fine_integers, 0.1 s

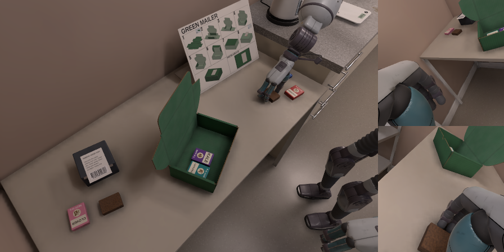R 492 -250 820, 0 0 -100, 81 58 0, 59, tips 22 17 153, 30 96 155, 6 98 155. L 481 400 957, 7 1 -100, -99 -13 -7, 47, tips 21 -25 153, 30 -91 155, 6 -92 155. Base. Camera 870 528 1628, 0 -59 -81, -100 0 0
49230,-24954,82034,-14299,-27933,-10,5933,2157,1717,15331,2993,9621,15464,591,9759,15453,48130,40048,95699,-23200,20407,-760,4652,2143,-2463,15282,3022,-9139,15500,550,-9171,15473,0,0,0

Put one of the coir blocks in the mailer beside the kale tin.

49234,-24955,82030,-14299,-27931,-7,5145,2157,2117,15331,2993,9121,15464,591,9259,15453,48133,40047,95703,-23199,20406,-759,4704,2154,-2438,15284,3024,-9133,15502,552,-9165,15477,-3,0,-1
